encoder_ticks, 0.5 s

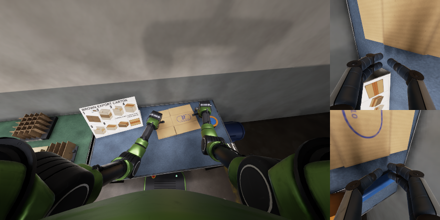R joints 9 22 57 -10 -80 -22, 663 -314 57, 60 3 -80, 76 30 58, 10, tips 0 -14 145, 12 14 146, -12 13 147. L joints -21 9 76 -5 -93 37, 551 116 57, 53 28 -80, -81 -12 -58, 9, tips 0 14 146, 12 -13 147, -12 -12 146. Torso joints 768. Base. Head 0 57. Camera 104 -1 960, 54 0 -84, 0 -100 0
2149,2301,2700,1935,1141,1801,10,0,-14,145,12,14,146,-12,13,147,1807,2153,2908,1991,986,2466,9,0,14,146,12,-13,147,-12,-12,146,768,0,0,2048,2048,2697

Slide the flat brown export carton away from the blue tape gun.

2140,2326,2584,1931,1228,1827,10,0,-14,145,12,13,146,-12,13,147,1791,2182,2797,1994,1067,2487,9,0,14,146,12,-13,147,-12,-13,147,768,0,0,2048,2050,2698
